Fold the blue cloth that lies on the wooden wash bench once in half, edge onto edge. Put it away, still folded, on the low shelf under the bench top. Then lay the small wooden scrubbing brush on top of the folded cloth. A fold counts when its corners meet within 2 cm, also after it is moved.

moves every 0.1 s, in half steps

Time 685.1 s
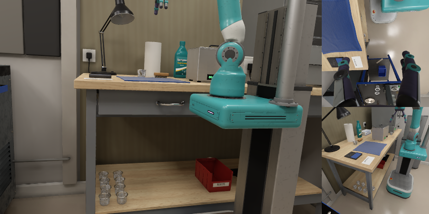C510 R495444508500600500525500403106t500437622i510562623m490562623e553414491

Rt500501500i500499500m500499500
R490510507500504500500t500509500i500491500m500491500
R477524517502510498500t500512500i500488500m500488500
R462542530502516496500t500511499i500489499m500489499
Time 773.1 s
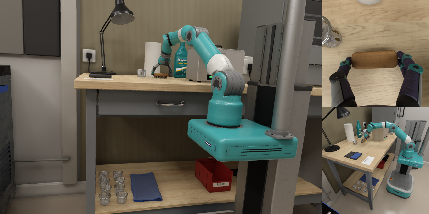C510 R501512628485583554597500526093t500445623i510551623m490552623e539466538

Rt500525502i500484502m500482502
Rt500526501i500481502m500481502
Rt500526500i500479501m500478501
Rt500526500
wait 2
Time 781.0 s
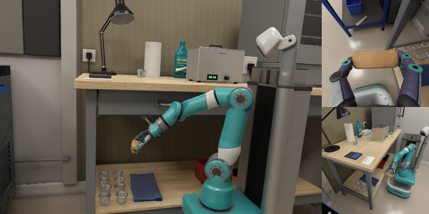C510 R478586504426567494492500600089t500448623i510550624m490551624e578528482

R500540500e500542500
R500538500e502542500
R500534500e504542498
R500528500e504542498
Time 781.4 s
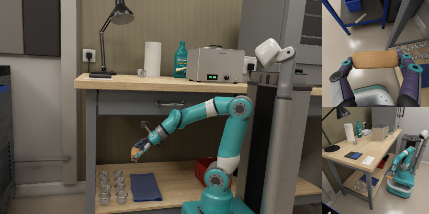C510 R478594504426567494492500600089t500448623i510550624m490551624e578537482

R500522500e502530498
R500516500e500518500
R500510500
R500504500
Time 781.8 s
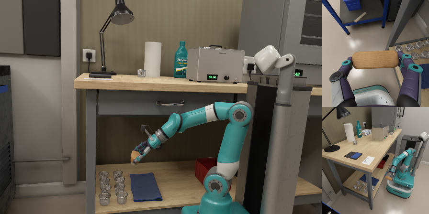C510 R478598504426567494492500600089t500448623i510550624m490551624e578541482

hold
hold
R492524502494496496500
R484552507488490493500
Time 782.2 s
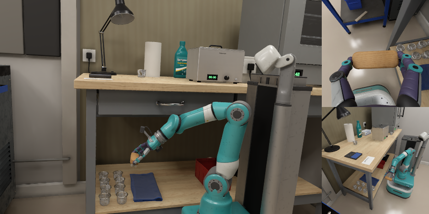C510 R477601504427568491490503599089t500448623i510550624m490551624e576541483

R473578518482488493500
R466590528476488497500
R462594542476494505500
R465588556479502513500
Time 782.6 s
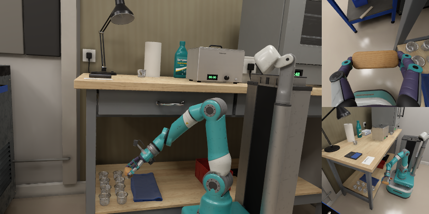C510 R470620511428565475484520597089t500448623i510550624m490551624e555540494

R472582570487510519500
R479576579495518520500
R489574583503522518500
R499572584507524514500
